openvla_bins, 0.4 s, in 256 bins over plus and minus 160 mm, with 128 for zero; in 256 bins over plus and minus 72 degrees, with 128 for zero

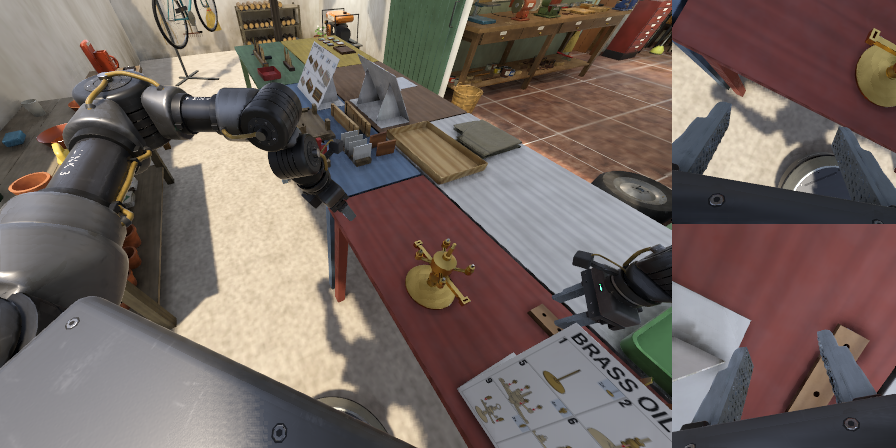R 504 193 556, -20 57 80, 44 -68 59, 54. L 7 -47 625, 38 35 86, 62 59 -52, 84. Base. Camera 712, 0 -66 -75

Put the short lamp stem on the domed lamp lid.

173 188 97 127 147 148 133 128 128 128 128 128 128 194 128 128 128
